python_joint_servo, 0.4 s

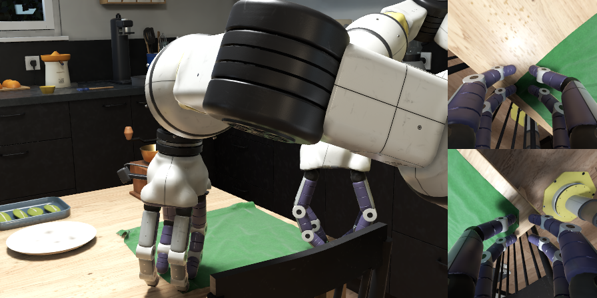R joints 123 9 -110 104 -59 65 64, 535 79 778, -4 10 -99, -94 -33 0, 29, tips 29 -27 235, 29 28 235, -29 28 234, -29 -28 235. L joints 123 44 -120 99 -75 77 -23, 746 379 778, 9 4 -100, 33 -94 0, 30, tips 29 27 235, 29 -28 234, -29 -28 235, -29 28 234. Torso joints 387. Camera 131 1174 1232, 51 -83 -21, -85 -52 -2
right.servo_j([2.147, 0.152, -1.925, 1.808, -1.028, 1.130, 1.117])
right.gripper.move(0.029)
right.move_thumb(0.029, -0.027, 0.235)
right.move_index(0.029, 0.028, 0.235)
right.move_middle(-0.029, 0.028, 0.234)
right.move_ring(-0.029, -0.028, 0.235)
left.servo_j([2.139, 0.762, -2.100, 1.721, -1.306, 1.351, -0.395])
left.gripper.move(0.030)
left.move_thumb(0.029, 0.027, 0.235)
left.move_index(0.029, -0.028, 0.234)
left.move_middle(-0.029, -0.028, 0.235)
left.move_ring(-0.029, 0.028, 0.234)
torso.move(0.387)

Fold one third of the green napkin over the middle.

right.servo_j([2.142, 0.149, -1.925, 1.794, -1.028, 1.135, 1.108])
right.gripper.move(0.015)
right.move_thumb(0.029, -0.019, 0.235)
right.move_index(0.029, 0.020, 0.235)
right.move_middle(-0.029, 0.021, 0.234)
right.move_ring(-0.029, -0.019, 0.235)
left.servo_j([2.137, 0.762, -2.100, 1.728, -1.314, 1.342, -0.387])
left.gripper.move(0.015)
left.move_thumb(0.029, 0.019, 0.235)
left.move_index(0.029, -0.020, 0.234)
left.move_middle(-0.029, -0.021, 0.235)
left.move_ring(-0.029, 0.021, 0.234)
